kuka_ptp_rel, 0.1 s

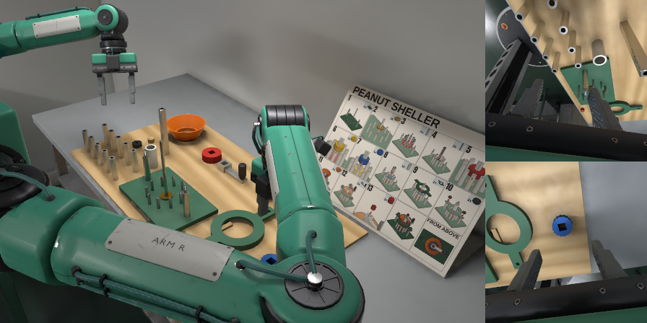R joints 88 73 -85 118 -89 93 -125, 483 -381 150, 0 0 -100, -17 -98 0, 70. L joints 85 49 -75 100 114 -95 104, 537 200 201, -29 -33 -90, 76 -65 0, 63. Torso joints 629. Camera -71 -777 723, 63 55 -54, 66 -75 1

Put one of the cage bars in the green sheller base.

L: PTP_REL {A1 -0.53, A2 0.38, A3 -0.19, A4 1.29, A5 -0.80, A6 2.09, A7 3.39}
L: GRIP(54.5)
